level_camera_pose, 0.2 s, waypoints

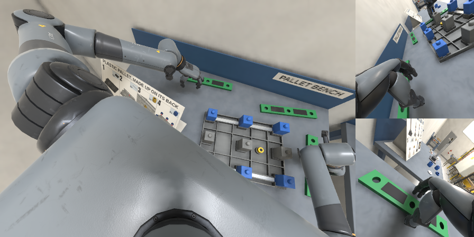R 637 661 40, 0 100 0, 93 0 -36, 63, tips 16 7 124, 27 86 125, 6 87 124, -13 40 67. L 66 584 421, 0 100 0, -100 0 -2, 57, tips 16 -10 124, 27 -83 125, 6 -84 125, -13 -40 66. Base. Head 36 68. Camera 687, 0 93 38, 100 0 0
R659665260500600500593500464063t500500500i500500500m500500500r500500500 L516646355500600500400500498057t500500500i500500500m500500500r500500500 B500500500 E500500

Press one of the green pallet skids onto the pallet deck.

R659668260500600501593500464042t500512500i499489500m500488500 Lr500500499
